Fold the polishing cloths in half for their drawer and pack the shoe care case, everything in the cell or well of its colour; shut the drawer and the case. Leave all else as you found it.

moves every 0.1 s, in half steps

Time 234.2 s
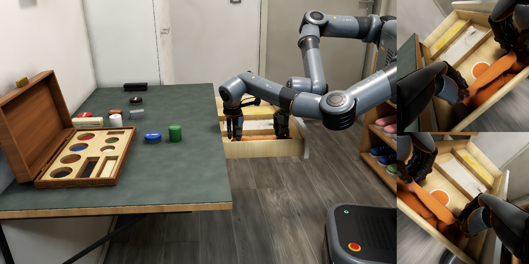C525 R573641547501598481487519597000t520540623i524556625m506554623r486560621e611548602 L531641547500598482489482402000t520460623i524444624m506446623r486441621e594590477

R502512515492500500500 L500512515490500499500
R503512513490500499500 L500512516492500500500
R500512515492500500500 L500510515493500502500
R501510513494500500500 L501510513494500500500
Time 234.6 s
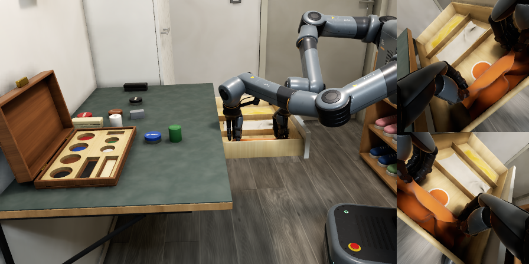C525 R573644551501597475487525596000t520540623i524556625m506554623r486560621e612549608 L531644550500597476489476404000t520460623i524444624m506446623r486441621e593589481

R500508508494500500500 L500508508494500500500
R500504506496500499500 L500506506
R499502504498500499500 L501504504498500499500
hold
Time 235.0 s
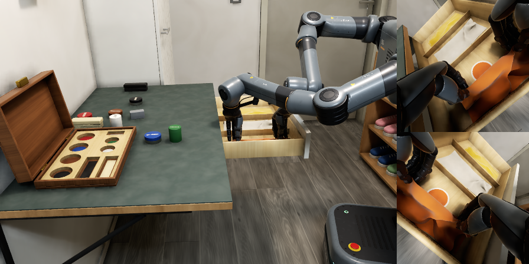C525 R573645551501596473487527595000t520540623i524556625m506554623r486560621e612549611 L531645551500596473489473404000t520460623i524444624m506446623r486441621e592589484

L500500500
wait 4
R501500502498500499500 L501500504
R500500506 L500500506498500499500
R499502510496500499500 L499502510496500501500
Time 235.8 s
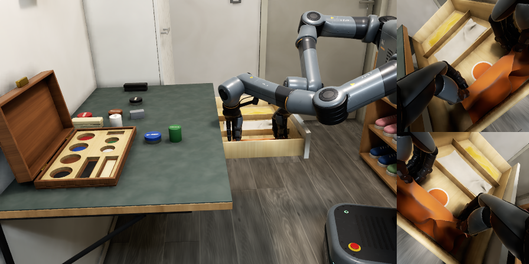C525 R573645552502596472487528595000t520540623i524556625m506554623r486560621e612549611 L531645552500596473489473404000t520460623i524444624m506446623r486441621e592589485

R501504513496500501500 L498504514496500501500
R503504513494500500500 L498504516494500500500
R503504513494500500500 L498502516494500500500
R503502513 L498502514496500501500
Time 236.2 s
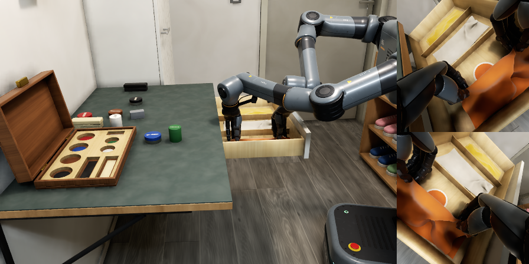C525 R573646555501595468487532594000t520540623i524556625m506554623r486560621e613549616 L531646555500595469489469406000t520460623i524444624m506446623r486441621e591588490

R502502509496500499500 L499502510
R500502506 L498500506498500499500
R501502504 Lm500501500
L501500502
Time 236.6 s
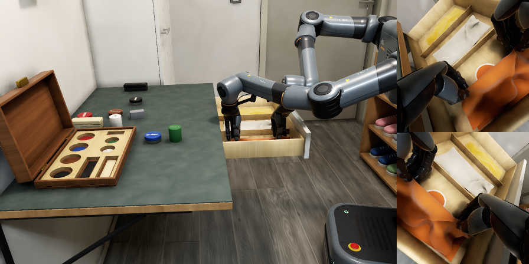C525 R573646556501594466487534593000t520540623i524556625m506554623r486560621e614549618 L531646557500594467489467406000t520460623i524444624m506446623r486441621e591588493

hold
hold
hold
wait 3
R500498500502500501500 L500498500502500501500
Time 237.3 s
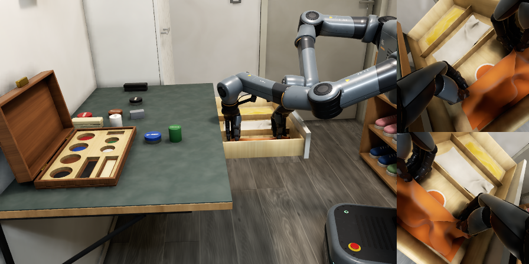C525 R573646556502594466487534593000t520540623i524556625m506554623r486560621e614549618 L531646557500594467489467406000t520460623i524444624m506446623r486441621e591588492

R502498501504500499500 L500496500504500501500
R502496501508500500500 L502496499508500500500
R502494499512500501500 L502496499513500499500
R502494499516500500500 L501494498516500500500
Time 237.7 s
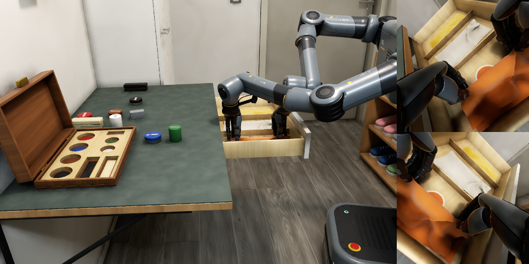C525 R573645557501596473487527596000t520540623i524556625m506554623r486560621e613549615 L531645557500597475489475404000t520460623i524444624m506446623r486441621e592589489

R501494498518500501500 L501492498518500501500
R502492499518500501500 L501492498519500499500
R504492499516500500500 L501494498517500498500e506504477
R502494499517500498500 L502494499516500500500
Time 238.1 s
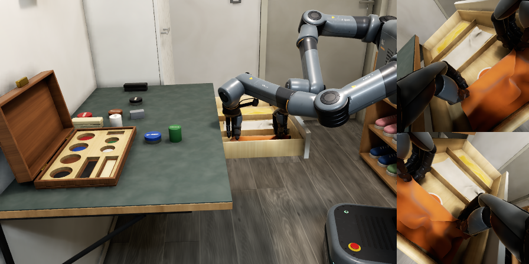C525 R574644557501599487487513598000t520540623i524556625m506554623r486560621e612548608 L531644557500599488489488401000t520460623i524444624m506446623r486441621e593591484

R502494501519500499500 L502494499516500500500
R504498501518500501500 L502498499518500501500
R503504503516500500500 L501504502518500501500
R503512505516500500500e499506467 L501510504516500500500
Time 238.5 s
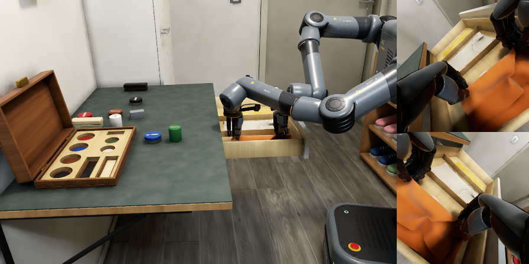C525 R574644558501600500487500599000t520540623i524556625m506554623r486560621e611549602 L532644558499600501489501401000t520460623i524444624m506446623r486441621e595594480

R502516507516500500500 L500514506515500500500
R502514507513500499500 L501512504513500499500
R503510505508500500500 L501512502508500500500
R501508502506500502500 L501508504506500500500
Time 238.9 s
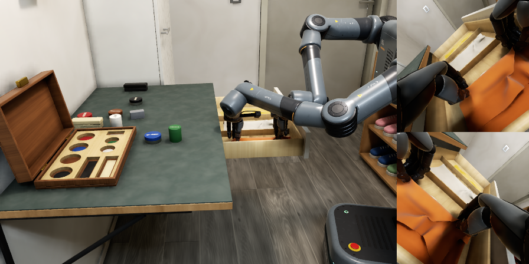C525 R575647559501600509487491599000t520540623i524556625m506554623r486560621e611551596 L532647559500600510489509401000t520460623i524444624m506446623r486441621e597597479

R501504502504500501500 L501502502504500499500
R501502502 L500502500
hold
hold
hold
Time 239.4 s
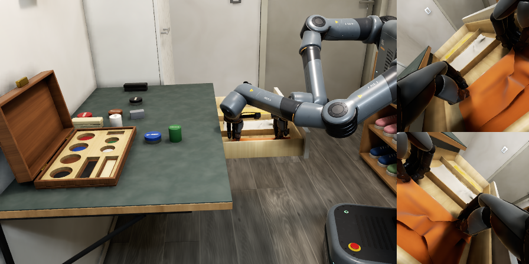C525 R575647559501599510487490599000t520540623i524556625m506554623r486560621e611551595 L532647559500599511489511401000t520460623i524444624m506446623r486441621e597597479

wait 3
R502500501
hold
hold
R501498498498500499500 L500498500498500501500
R501498498494500498500 L501498498494500500500
R501498498490500499500 L501500498490500499500
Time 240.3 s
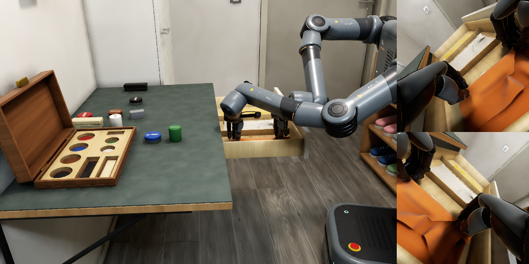C525 R575647559501600508487492599000t520540623i524556625m506554623r486560621e611551596 L532647559500600509489509401000t520460623i524444624m506446623r486441621e597597479

R501498496485500500500 L501500496487500501500
R502498494484500500500 L501498496484500500500
R501498496482500499500 L502498494482500499500
R501500496482500499500 L501500496481500501500
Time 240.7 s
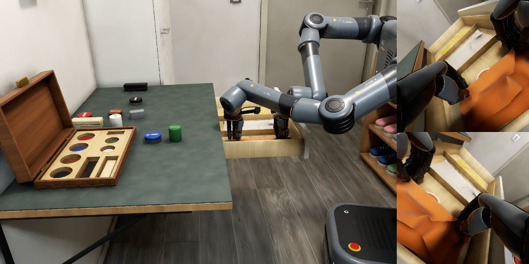C525 R575647558501600496487504599000t520540623i524556625m506554623r486560621e611550602 L532647557500600497489497401000t520460623i524444624m506446623r486441621e595594481

R501500496484500500500 L499500496484500500500
R501498496485500500500 L499498496485500500500
R499498498487500501500 L499496496487500501500
R501500498492500500500 L501498498492500500500
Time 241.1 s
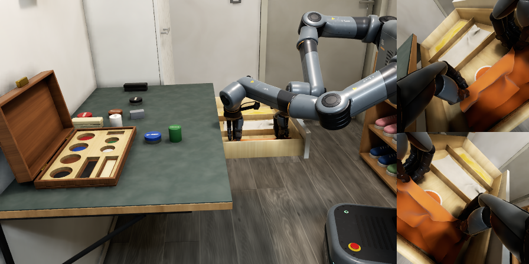C525 R575647557501599485487515598000t520540623i524556625m506554623r486560621e612549608 L532647556500599485489486402000t520460623i524444624m506446623r486441621e594592483

L501500498
R501500498498500499500
hold
hold
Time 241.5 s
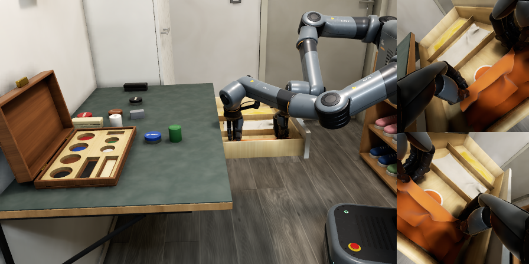C525 R575647556501598483487517598000t520540623i524556625m506554623r486560621e612549609 L532647556500599484489484402000t520460623i524444624m506446623r486441621e594592483

hold
R501500502500496500500 L499500502
R501500504500492500500 L501502504
R500502506500488500500 L500502506
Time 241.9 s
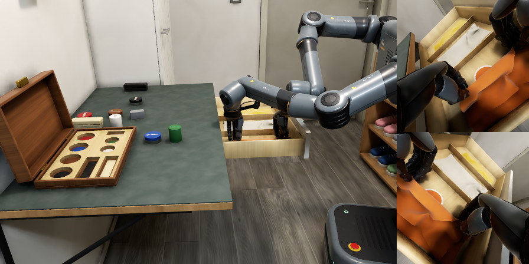C525 R575647557502598483483517597000t520540623i524556625m506554623r486560621e612549610 L532647556500599484489484402000t520460623i524444624m506446623r486441621e594592484

R500502506500484500500 L500502506
R500502506500482500500e502488507 L500502506
R502502507500482500500 L500502506
R502502507500482500500 L500502506
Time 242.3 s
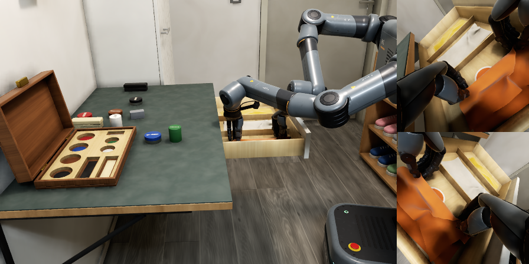C525 R575647558505598483470517594000t521540623i524556625m506554623r486560621e612547611 L532648558500599484489484402000t520460623i524444624m506446623r486441621e594592485

R500500506500486500500 L500502506
R499500502500492500500 L499500504
R500500500500494500500 L499498502
hold
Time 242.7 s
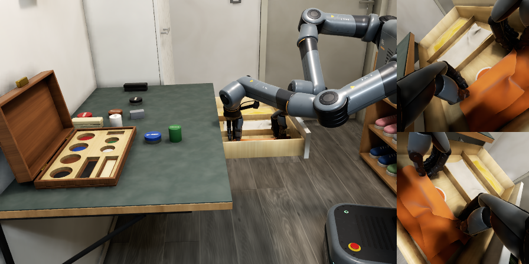C525 R575647559506598484464517592000t521540623i524556625m506554623r486560621e613547613 L532648558500599484489484402000t520460623i524444624m506446623r486441621e593592486

hold
hold
R501500504t495491501i501506500m500509502r500502500 L499500504t496510501i501493501m500490501r500496500
R500500506t495483500i501513499m500515501r499508500 L500500506t495518501i501485501m500482501r499492499
R499498510t495476499i502519499m500516500 L502498509t495524500i502480500m500485500r499487500
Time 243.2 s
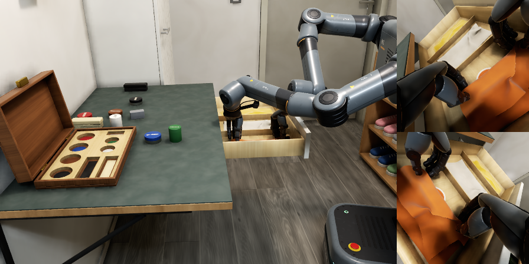C525 R575647560506598483464517592018t517530624i525564624m506564624r486564621e613546613 L532648559500599484489484402020t517471624i525435625m506434624r486436621e593592486

R499494512t499486500i501513500m500512500r499509500 L501496511t499513500i501489500m500489500r499491500
R499490510t501495500i500505501m500506500r499507500 L500492508t501504500r499494500
R500488506 L500488506i500501500m500498501
R501484502t501502500r500502500 L501482504
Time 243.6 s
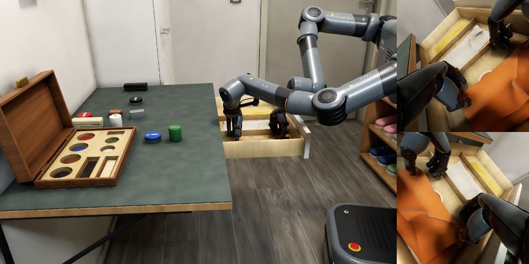C525 R575646562506598483464517592036t517520623i526573625m506572624r485572621e613545615 L532646561500599484489484402036t517480624i526427625m506428624r485428621e593591487

R501480502 L501478504t500499500i500501500
R499478502 L499476502
R500478500 L499478502
R500482500 L500482500
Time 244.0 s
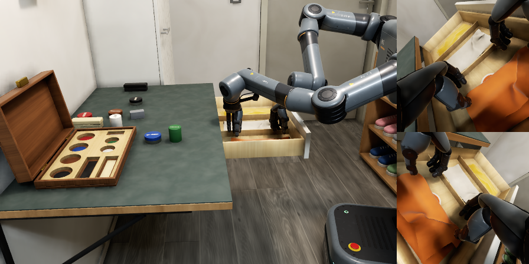C525 R575641562506598483464517592035t517521623i526572625m506572624r485572621e614542617 L532641562500599484489484402035t517479624i526428625m506428625r485428621e592589487

R500486500 L500486500498500499500
L498492499
R502498501
hold
hold
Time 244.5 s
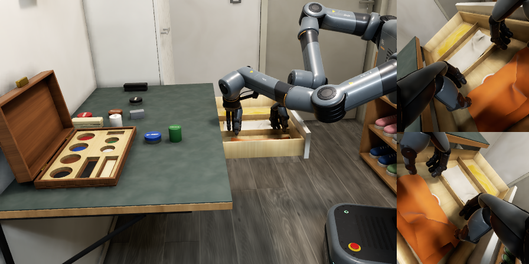C525 R575639562506598483464517592035t517521623i526572625m506572624r485572621e615541617 L532639561500599483489483402035t517479624i526428625m506428625r485428621e592589487

R497500497502500501500t500497500i500503500m500503500r500503500 L501498498504500501500t500503500i500497500m500497500r500497500
R491500494506500502500t500491500i501509500m500509500r499509500 L501500496506500500500t500508500i501492500m500492500r499491500
R486500490510500503500t500486500i501514500m500514500r499512500 L502502492510500501500t500514500i501487500m500486500r499487500
R482502489514502504500t500483500i502517500m500517500r499514500e492500459 L501502488513500499500t500517500i502483500m500484500r498483500
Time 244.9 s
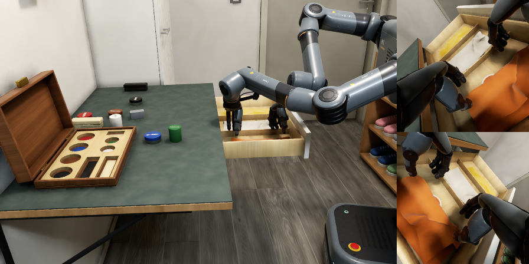C525 R573639561505599487464513592050t517514623i527580625m506580624r484580621e614542614 L532639561500599488489488401048t517486624i527421625m506420625r484420621e593590485

R481502487515502504500t500482500i502517500m500518500r499516500 L501500488515500500500t500518500i502482500m500482500r498483500
R479500484515502504500t500487500r499514500 L501500490516500500500t500514500m500487500
R477502484517500505500 L499502487518500501500t500508500r499493500
R478504482517500505500 L499506487518500501500i500498500e511510474
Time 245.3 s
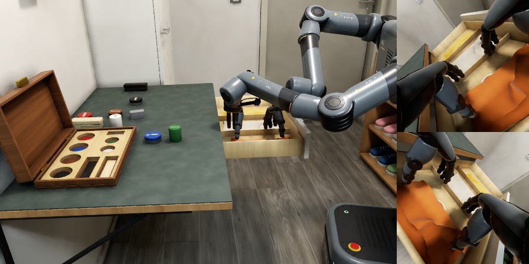C525 R568640558502600500465501594085t517496624i528597625m506598624r483597622e612544603 L532640559500600500489500401085t517504624i528403625m506403625r483403621e595593480

R482510481515502504500i500501500 L500512485515500500500
R486518484512502503500 L500520485513500499500
R491524487 L501526488
R496522493501498502500 L500526492
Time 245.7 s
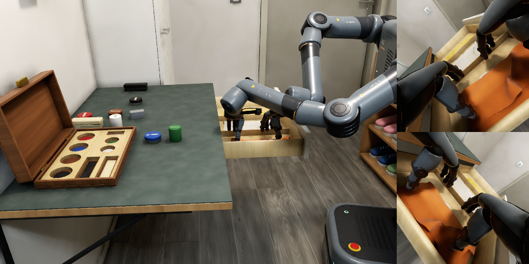C525 R565643555500600508466492594086t517496624i528598625m506598624r483598621e611549594 L532643556500600510489510401086t516505624i528402625m506402625r483402621e598596476

R499518496 L501520496
R501510496 L501510498
R501504498 L499504498
hold
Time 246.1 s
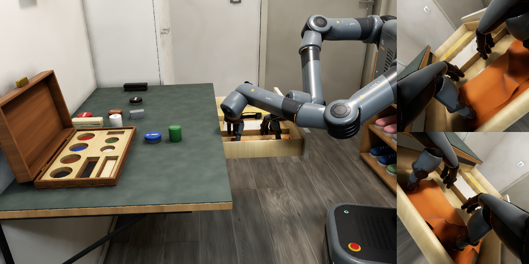C525 R565646554499600509465491593086t517496624i528598625m506598624r483598621e611551593 L532647555500600510489509401086t516505624i528402625m506402625r483402621e598597476

hold
hold
R500504500 L502506501
R498508499 L502514501
R500510500 L500514500
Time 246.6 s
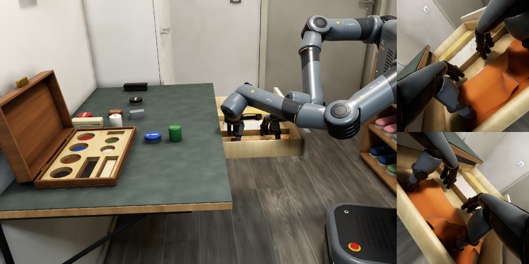C525 R565647554499600509465492593086t517496624i528598625m506598624r483598621e611552592 L532648555500600509489509401086t516505624i528402625m506402625r483402621e598597476

R500508500 L500510500
R502506501 L500506500
R504504501
R504504501
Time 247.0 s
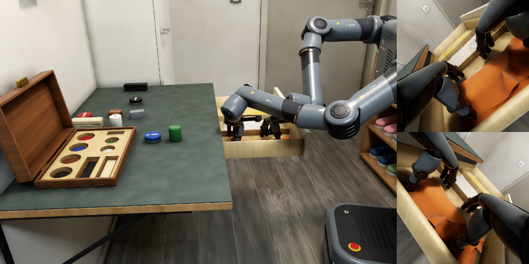C525 R565648554499600509465492593086t517496624i528598625m506598624r483598621e611553592 L532649555500600509489509401086t517505624i528402625m506402625r483402621e598597477

R504502499
R506500500
R508500500
R509500498 Lt500499499
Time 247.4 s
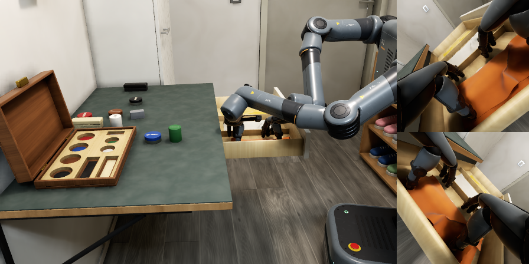C525 R567649554499600509465492593086t517496624i528598625m506598624r483598621e611553593 L532649555500600509489509401086t517505624i528402625m506402625r483402621e598597477

R509500498
R509498498
R509498498
R508500500
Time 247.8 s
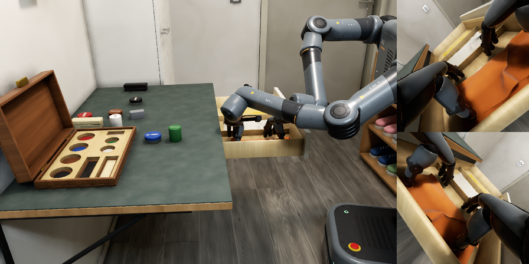C525 R569648554499600509465492593086t517496624i528598625m506598624r483598621e611552593 L532649555500600509489509401086t517505623i528402625m506402625r483402621e598597477

R506500500 Lt501499501
R504500499
Lt501498501
hold
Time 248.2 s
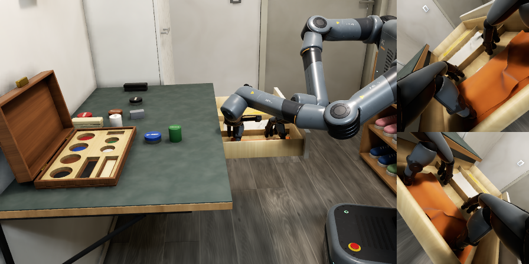C525 R570648553499600509465492593086t517496624i528598625m506598624r483598621e611552593 L532649555500600509489509401086t517505623i528402625m506402625r483402621e598597477

R500500500
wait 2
R500502500
hold
R502502501 Lt500498501
R504502501
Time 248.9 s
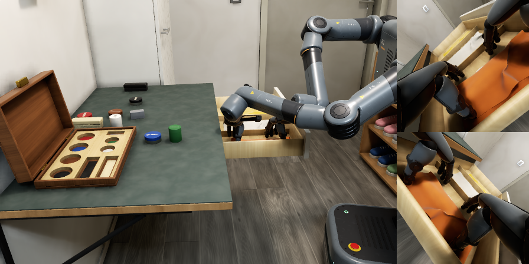C525 R570649553499600509465492593086t517496624i528598625m506598624r483598621e611552593 L532649555500600509489509401086t517505624i528402625m506402625r483402621e598597477

R504502501
R504502501
R508502502
R510500503
